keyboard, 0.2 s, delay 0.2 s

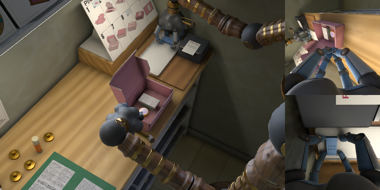R 181 1151 1340, 0 100 0, -97 0 -25, 70, tips 0 -45 179, 45 0 179, 0 44 179, -44 0 179. L -4 1048 770, 19 67 72, 32 64 -69, 0, tips 0 7 179, 9 -2 181, 0 -11 179, -10 -2 180. Base. Camera 1983, 3 77 64, 100 -4 0

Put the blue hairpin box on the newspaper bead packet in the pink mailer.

R> x17 thumb 0 9 0 index -9 0 0 middle 0 -9 0 ring 9 0 0
